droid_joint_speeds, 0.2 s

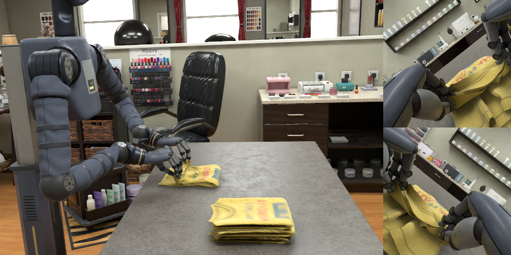R joints 2 22 -66 114 -56 -61 76, 399 8 48, 56 11 -82, 81 13 57, 0, tips 15 37 125, 22 51 126, 4 50 126, -12 47 122, -28 49 109. L joints 11 55 -68 120 -53 -42 98, 422 136 47, 53 -23 -82, -77 28 -58, 0, tips 15 -37 125, 22 -53 126, 3 -52 126, -13 -47 121, -27 -49 109. Torso joints 755. Base. Camera 510 -1404 543, -3 97 -23, 100 3 -4

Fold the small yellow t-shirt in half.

[-0.03, 0.02, -0.01, -0.01, -0.09, 0.03, 0.08, 1.00, 0.000, 0.000, 0.000, 0.000, 0.000, 0.000, 0.000, 0.000, 0.000, 0.000, 0.000, 0.000, 0.000, 0.000, 0.000, -0.04, 0.01, 0.02, -0.02, -0.10, 0.01, 0.07, 1.00, 0.000, 0.000, 0.000, 0.000, 0.000, 0.000, 0.000, 0.000, 0.000, 0.000, 0.000, 0.000, 0.000, 0.000, 0.000, 0.000, 0.000, 0.000, 0.00]
